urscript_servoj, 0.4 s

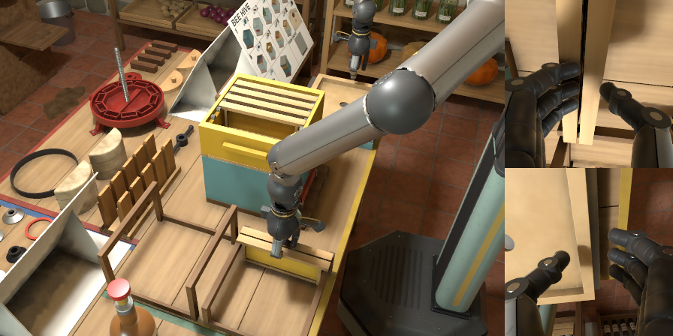R joints 74 58 -124 103 -47 -20 -134, 370 -368 115, -2 -6 -100, -9 -99 6, 41, tips 0 -30 145, 23 29 146, 0 29 147, -23 29 147. L joints 72 61 -121 81 -40 2 17, 432 453 104, 0 -8 -100, 9 99 -7, 21, tips 0 21 145, 23 -18 144, 0 -18 145, -23 -18 145. Torso joints 942. Base. Camera 285 1189 1084, 21 -69 -69, -96 -28 -1
servoj([1.2834, 1.0155, -2.1564, 1.7938, -0.8289, -0.3473, -2.3427]) # right
rq_move(171) # right
set_thumb([0.000, -0.030, 0.145]) # right
set_index([0.023, 0.029, 0.146]) # right
set_middle([0.000, 0.029, 0.147]) # right
set_ring([-0.023, 0.029, 0.147]) # right
servoj([1.2508, 1.0637, -2.1119, 1.4178, -0.7052, 0.0306, 0.2951]) # left
rq_move(212) # left
set_thumb([0.000, 0.021, 0.145]) # left
set_index([0.023, -0.018, 0.144]) # left
set_middle([0.000, -0.018, 0.145]) # left
set_ring([-0.023, -0.018, 0.145]) # left
set_torso([0.942])
set_base([0.000, 0.000, 0.0000])

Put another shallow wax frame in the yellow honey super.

servoj([1.2886, 1.0088, -2.1530, 1.7940, -0.8415, -0.3447, -2.3332]) # right
rq_move(170) # right
set_thumb([0.000, -0.031, 0.145]) # right
set_index([0.023, 0.028, 0.146]) # right
set_middle([0.000, 0.028, 0.146]) # right
servoj([1.2271, 1.0404, -2.1181, 1.3825, -0.6847, 0.0288, 0.2916]) # left
rq_move(217) # left
set_index([0.023, -0.016, 0.147]) # left
set_middle([0.000, -0.015, 0.147]) # left
set_ring([-0.023, -0.015, 0.147]) # left
set_torso([0.940])
set_base([0.000, 0.000, 0.0003])
